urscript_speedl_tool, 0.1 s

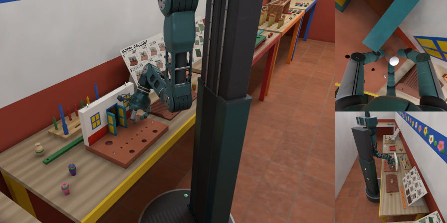R -149 715 1102, -24 94 23, 34 -14 93, 36, tips 0 -26 152, 23 13 152, -22 13 152. Base. Camera 774, 0 53 85, 100 0 0

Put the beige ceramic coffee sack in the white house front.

speedl(in_tool([0.031, 0.025, -0.098, -0.19, 0.36, -0.15]), a=5)
rq_move(191)
set_thumb([0.000, 0.000, 0.000])
set_index([0.000, 0.000, 0.000])
set_middle([0.000, 0.000, 0.000])
set_base([0.000, 0.000, 0.00])
